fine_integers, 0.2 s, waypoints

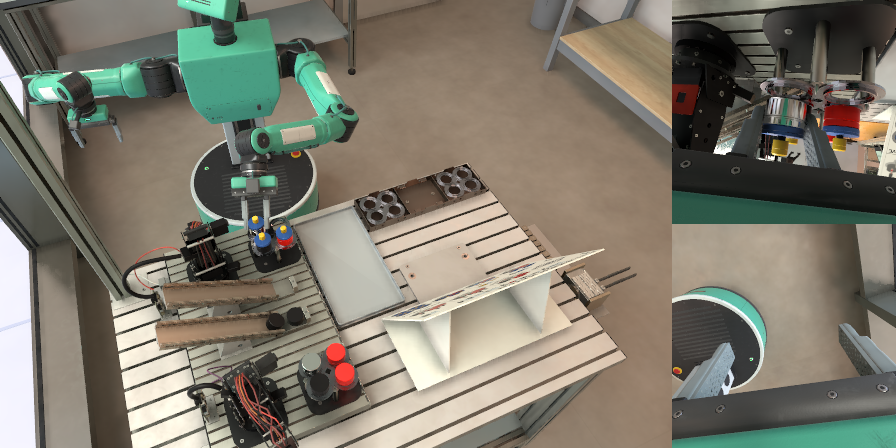R 295 -448 828, -1 -1 -100, 0 -100 1, 110. L 836 8 928, 78 -13 -61, 16 99 0, 39. Base. Camera 1653 53 1926, -61 12 -78, 21 98 -1
29473,-44830,82823,31341,2,-174,11000,83611,822,92800,1833,22254,-886,3935,0,0,0

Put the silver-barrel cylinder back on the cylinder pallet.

29476,-44824,82829,31342,3,-189,11000,83598,891,92388,1834,22250,-887,2852,6,1,0
